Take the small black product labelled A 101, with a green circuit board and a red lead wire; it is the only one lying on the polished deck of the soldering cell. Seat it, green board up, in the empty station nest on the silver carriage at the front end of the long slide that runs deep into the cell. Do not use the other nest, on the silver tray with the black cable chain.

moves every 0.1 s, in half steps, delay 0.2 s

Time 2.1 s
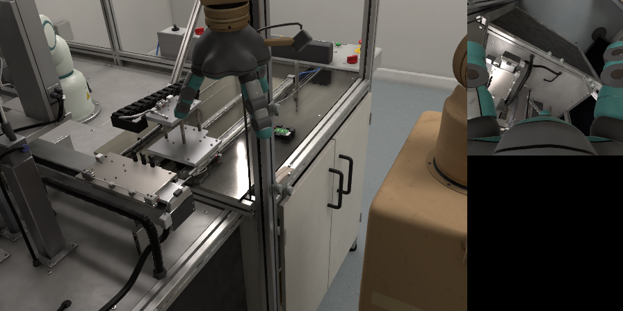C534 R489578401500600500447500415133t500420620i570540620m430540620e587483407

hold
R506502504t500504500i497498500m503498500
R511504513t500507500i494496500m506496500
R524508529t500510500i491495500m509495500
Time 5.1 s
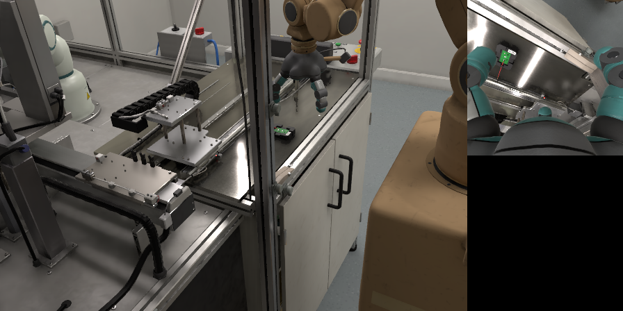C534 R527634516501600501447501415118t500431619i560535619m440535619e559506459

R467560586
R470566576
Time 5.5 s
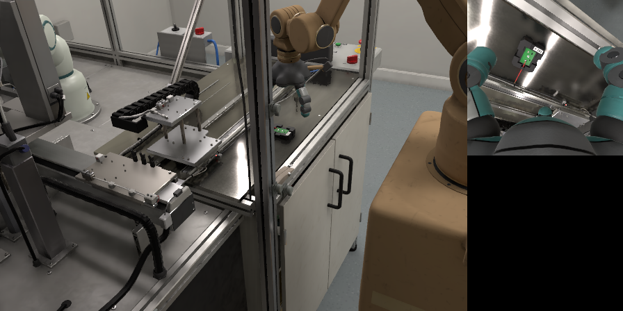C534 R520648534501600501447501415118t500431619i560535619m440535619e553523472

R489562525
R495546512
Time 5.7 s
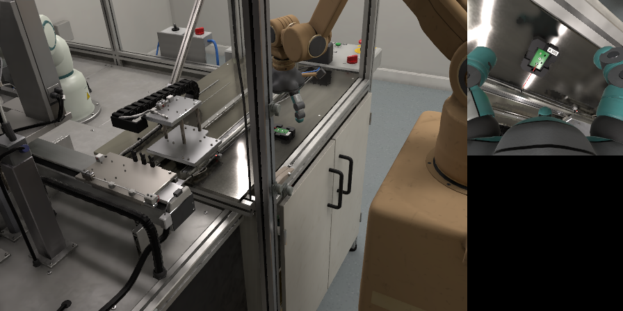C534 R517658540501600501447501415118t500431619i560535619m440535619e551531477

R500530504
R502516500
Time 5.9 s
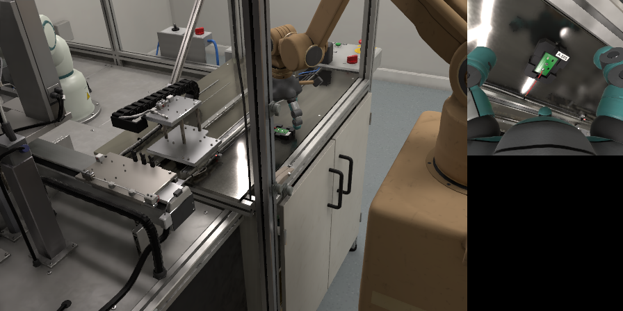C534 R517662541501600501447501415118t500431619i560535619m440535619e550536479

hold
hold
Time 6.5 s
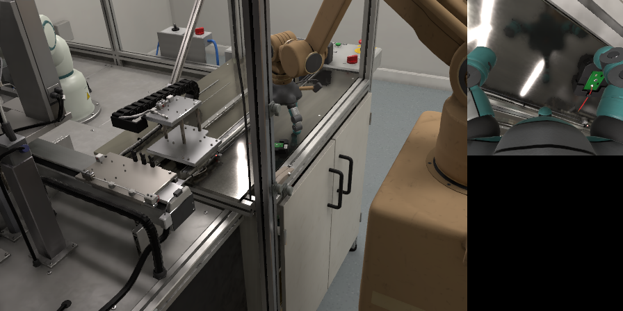C534 R517664541501600501447501415118t500431619i560535619m440535619e550538480

R491500477500492500500
R484500461500482500500
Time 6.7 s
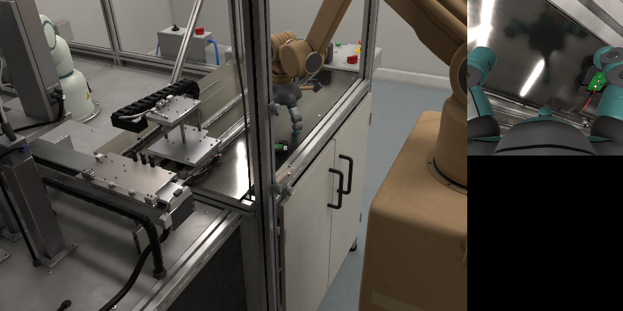C534 R517664540501600501448501415118t500431619i560535619m440535619e550537480

R481500451500472500500
R479502447500466500500
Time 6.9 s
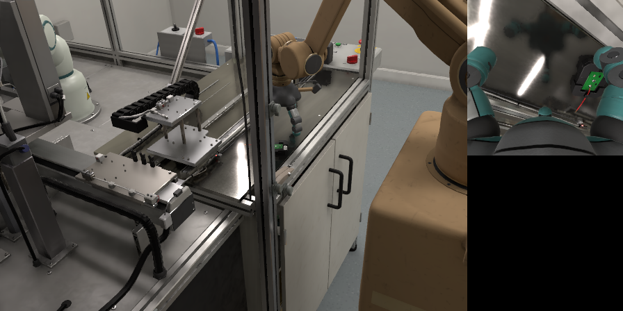C534 R515664537501600501453501412118t500431619i560535619m440535619e548536478

R479502447500464500500
R481502449500466500500
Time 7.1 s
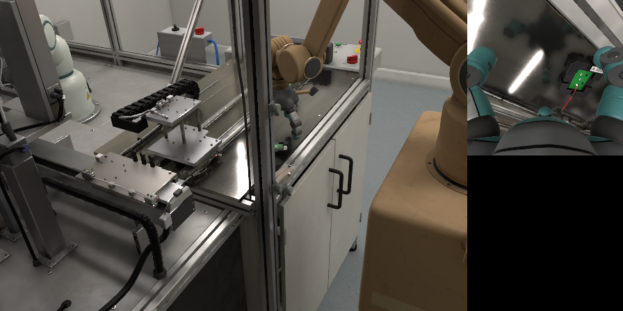C534 R512664529500600502468502405118t500431619i560535619m440535619e546535476

R483502451500472500500
R486500463500482500500
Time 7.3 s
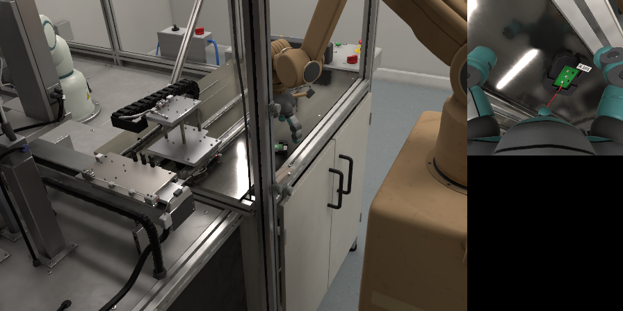C534 R511664525500600502477502403118t500431619i560535619m440535619e544534474

R491500477500490500500
R497500490
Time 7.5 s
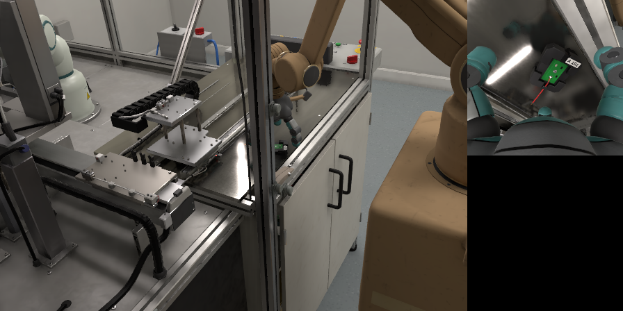C534 R509665521500600502484502401118t500431619i560535619m440535619e543533473

hold
hold
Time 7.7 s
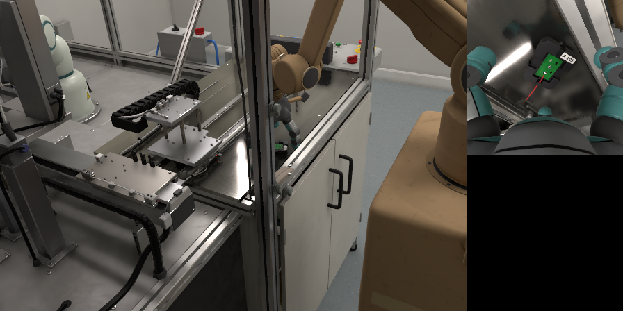C534 R508665520500600502486502401118t500431619i560535619m440535619e542533472

R504506502t500502500i498499500m502499500
R508514506t500506500i495497500m505497500
R508522506t500509500i492495500m508495500
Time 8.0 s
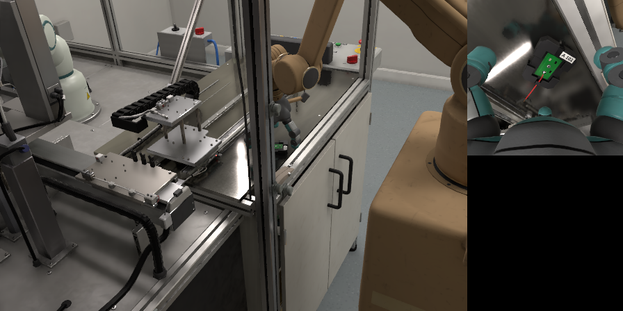C534 R509665520500600502486502401118t500431619i560535619m440535619e542533472

R506526506t500511500i490494500m510494500
R504520502t500512500i490494500m510494500
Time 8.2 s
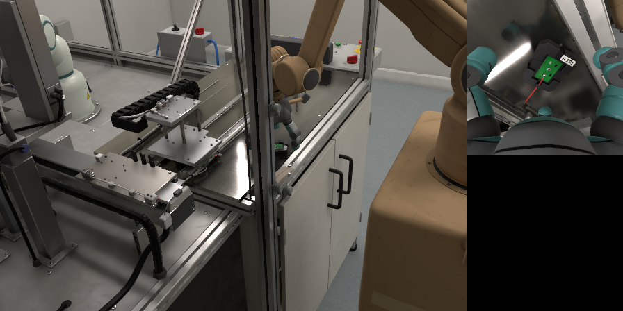C534 R510668521500600502486502401109t500435619i556533619m444533619e542535474

R502512500t500512500i489494500m511494500
R500506500500498500500t500512500i489494500m511494500
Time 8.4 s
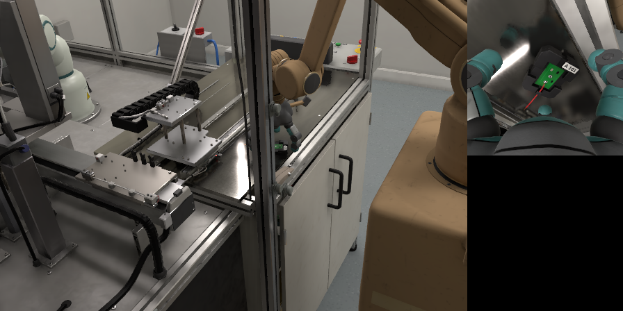C534 R510670521500600502486502401096t500442619i551529619m449529619e542537475

Rt500512500i489494500m511494500
Rt500512500i490494500m510494500
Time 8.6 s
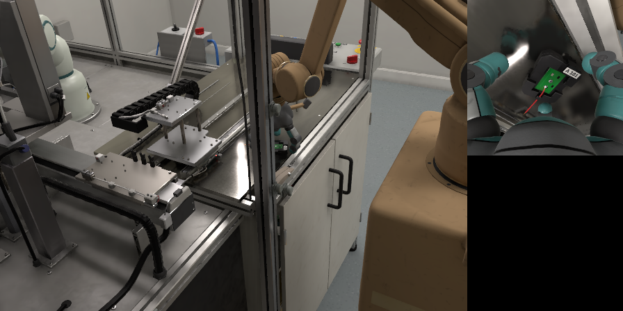C534 R510671521500600502486502401086t500447620i547527619m453527619e542538475

Rt500509500i499500500m501500500
Rt500501499i494497499m506497499
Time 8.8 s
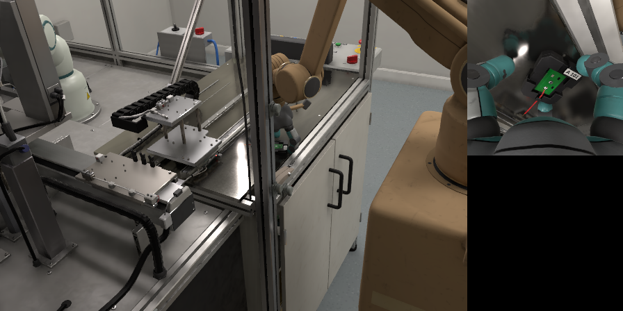C534 R510671521500600502487502401075t500455620i543525620m457525620e542538475

Rt500504498i486492496m514492496
Rt500509495i478488492m522488492
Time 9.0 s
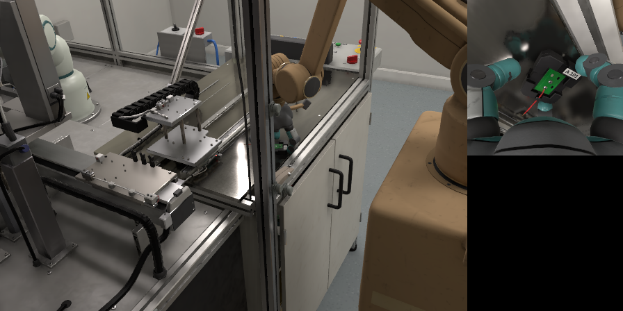C534 R510671521500600502487502401073t500460619i544525620m456525620e542538475

Rt500511495i477487491m523487491
Rt500508497i478487492m522487492
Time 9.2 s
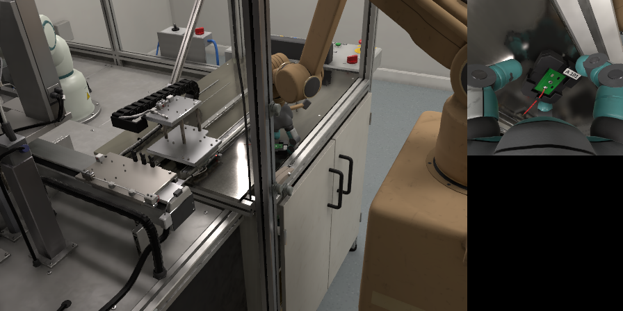C534 R510671521500600502487502401070t500462618i542525620m458525620e542538475

Rt500503499
hold
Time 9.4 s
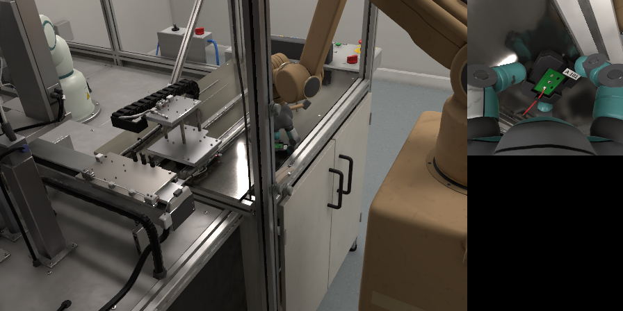C534 R510671521500600502487502401066t500467615i542524619m458524619e542538475

hold
hold
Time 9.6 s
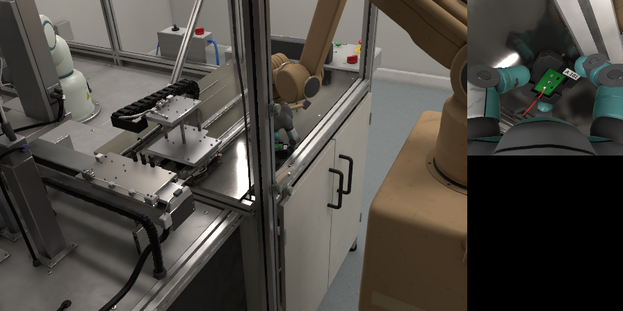C534 R510671521500600502487502401065t500469615i542524619m458524619e542538475

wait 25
R502488498
R502472496
R507450490
